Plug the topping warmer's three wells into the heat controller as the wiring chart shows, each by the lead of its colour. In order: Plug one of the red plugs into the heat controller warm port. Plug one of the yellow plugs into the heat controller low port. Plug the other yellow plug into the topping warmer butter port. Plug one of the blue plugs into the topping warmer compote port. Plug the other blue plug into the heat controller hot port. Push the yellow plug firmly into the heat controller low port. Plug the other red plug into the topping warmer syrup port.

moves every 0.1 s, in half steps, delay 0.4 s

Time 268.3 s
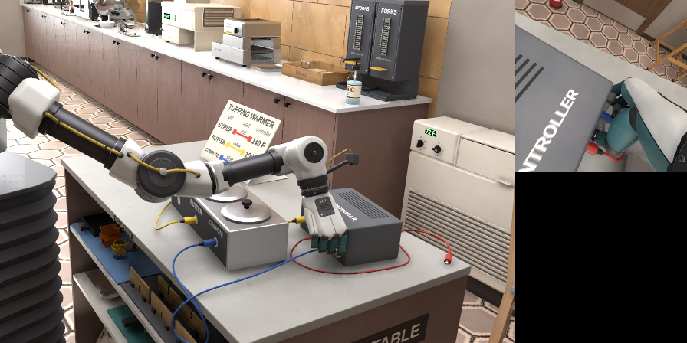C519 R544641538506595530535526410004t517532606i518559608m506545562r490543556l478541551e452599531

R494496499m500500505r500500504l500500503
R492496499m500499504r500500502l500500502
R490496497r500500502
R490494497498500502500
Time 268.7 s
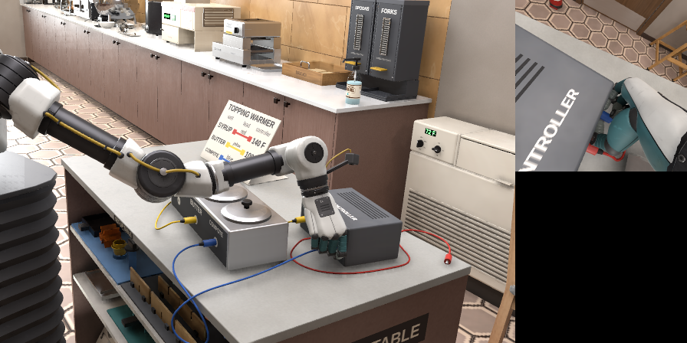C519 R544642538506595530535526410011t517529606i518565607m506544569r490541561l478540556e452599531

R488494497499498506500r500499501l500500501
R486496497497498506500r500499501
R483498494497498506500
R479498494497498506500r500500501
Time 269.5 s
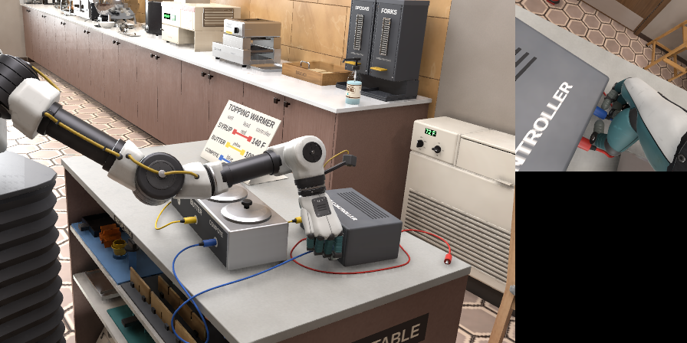C519 R541642537501596528535526410010t517529606i517565608m507543574r490540565l478539559e451600530

hold
hold
Rt500505500i500495500
hold
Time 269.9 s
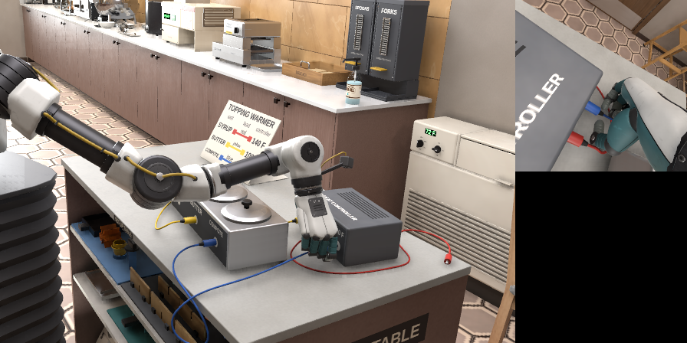C519 R538642536497596526535526410010t517529606i517565608m507543574r490541566l478539559e451601528

R498496498i500495500
Ri500495500
Ri500495500
Rt500501500i500495500
Rt500502500i500495500
Rt501503500i501495499
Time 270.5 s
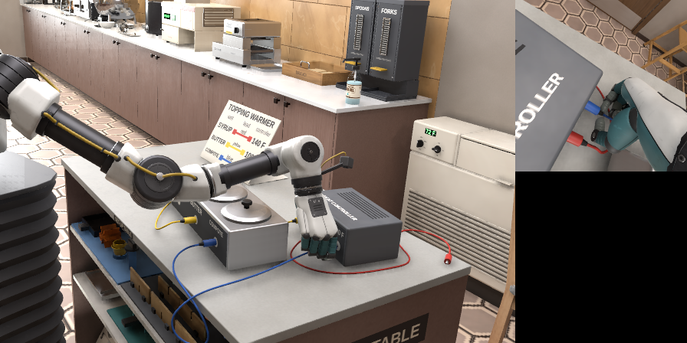C519 R538642536497596526535526410003t517534606i518560608m507543574r490541566l478539559e451601528

Rt500504500i500500499
Rt501501499i501497498
Rt501503498i501495497m500500497r500500497l501500498
Rt501503498i501493497
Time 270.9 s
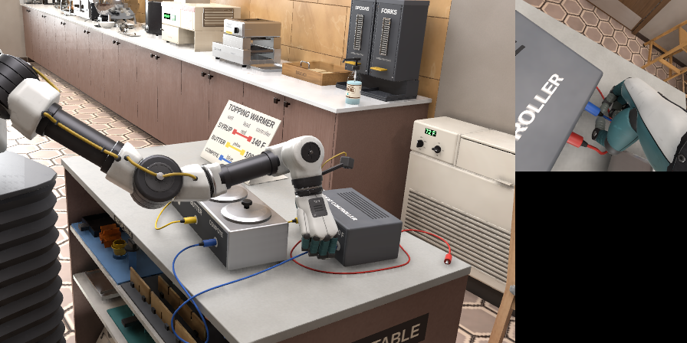C519 R538642536497596526535526410000t517535606i519555608m507543574r490541566l478539559e451600528

Rm500500497r500500497l501501497
Rt500504498m500500497r500500497
Rm500500497r500500497l500500498
Rm500500497r500500497l500500498
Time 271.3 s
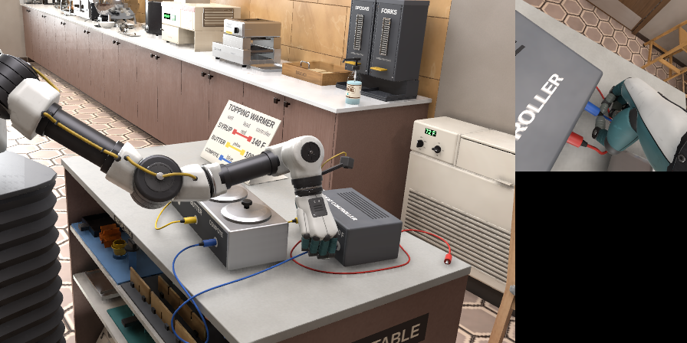C519 R538642536497596526535526410000t518536606i519554608m507543574r490541565l479539559e451600528

Rm500500497r500500497l500500498
hold
Rm500500497r500501497l500501498
hold
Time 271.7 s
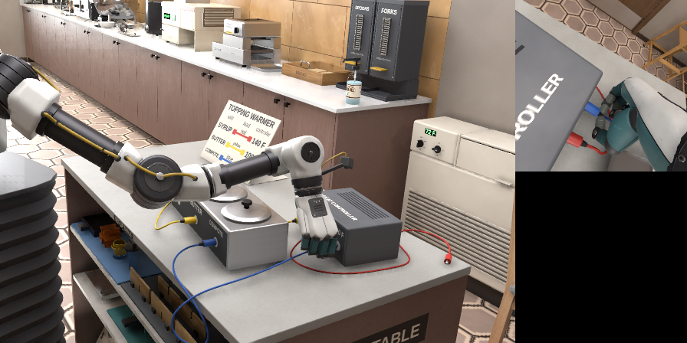C519 R538642536497596526535526410000t518536606i519553608m507544569r490541561l479540556e451600528

hold
Rm500501498r499501499l500501498
hold
hold
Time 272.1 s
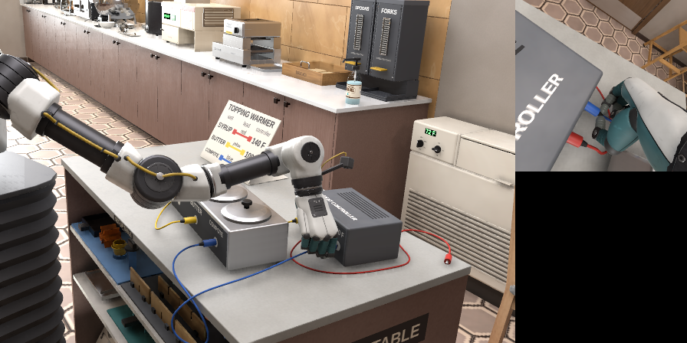C519 R538642536497596526535526410000t517536606i519553608m507544566r490541558l479540553e451600528

R498494502
R500494502
R502496504
R504496504
R504494504
R506492503
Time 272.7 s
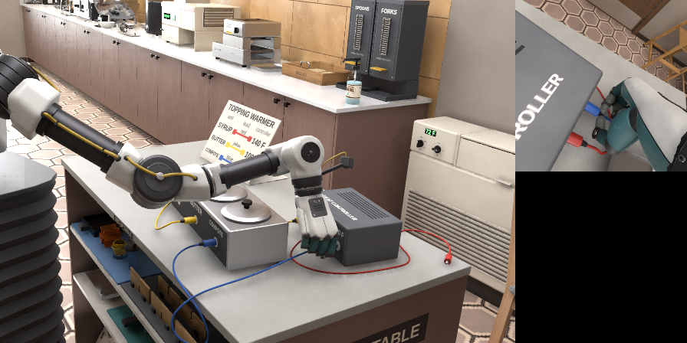C519 R538642536497596526535526410000t517536606i519553608m507545563r490542556l478542551e451600528

R506494503
R507494505
R507494505
R509492507
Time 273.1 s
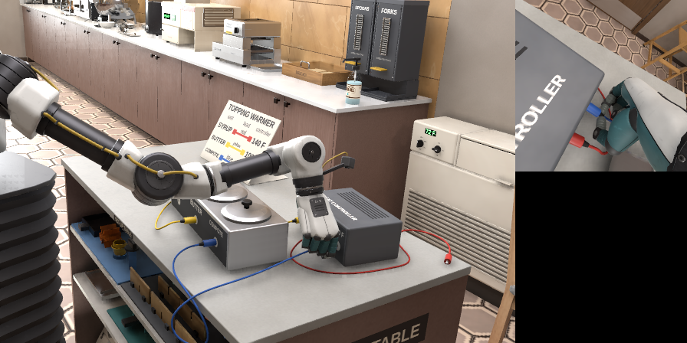C519 R538642536497596526535526410000t516536606i519553608m507545563r490542556l478542551e451600530

R509494507
R509494509
hold
hold
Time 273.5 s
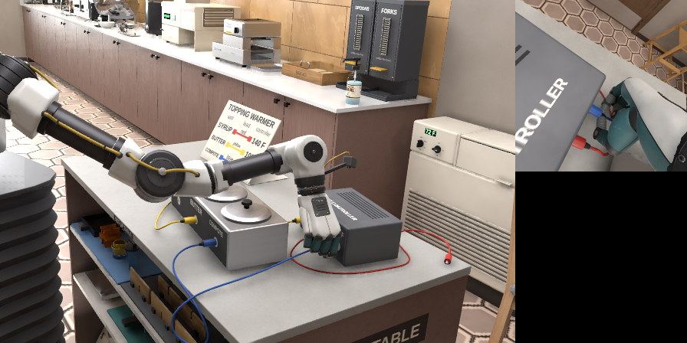C519 R539642536497596526535526410000t516536606i519553608m507545563r490542556l478542551e452599531

hold
R500496504
R498496502
R496496500
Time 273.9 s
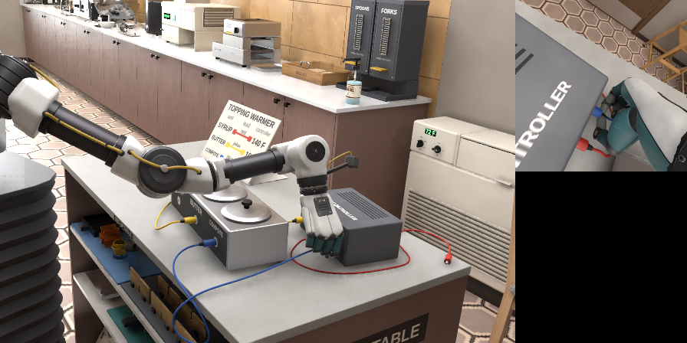C519 R541642536497596526535526410000t516537606i519554609m507545563r490542556l478542551e453597533

R496496500
R492496499
R490496499
hold
R492496497t501502499i501496498r500501500l500500501
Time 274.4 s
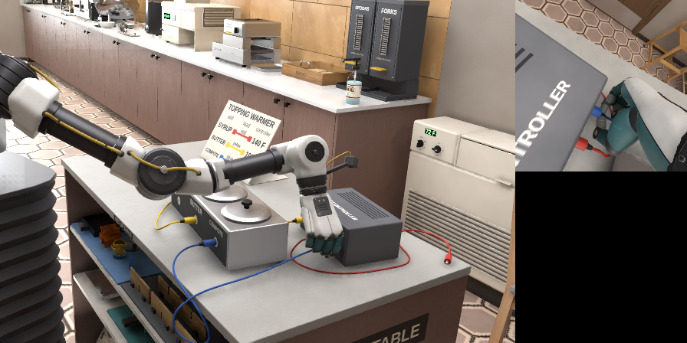C519 R540642536497596526535526410000t517537605i519553608m507545563r490542556l478542551e452598532

Rt501503499m500500501
Ri501495498
Rt500504499i501495497
R494496499t500503499i501497498r500500501l501499500
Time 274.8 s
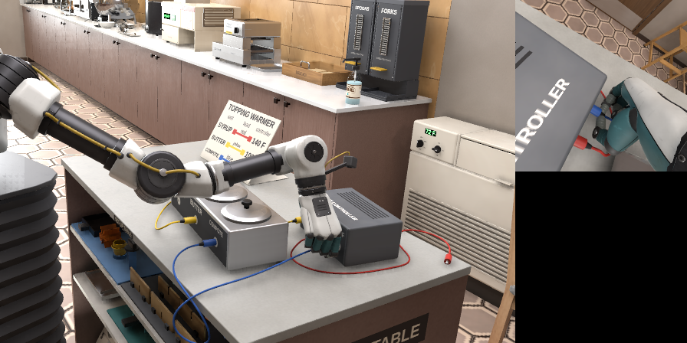C519 R540642536497596526535526410000t517537605i519553608m507545563r490542556l478542551e452599531

R492496501t499499500i499503499m500499504r500500503l501498502
R490492503t499494500i499510499m500498508r500499505l501498506
R490484501t499492502i498511500m499499508r500498507l500499504
R494476499i499510500
R496474498t500497500i499504500m500501503r500498503l500500502
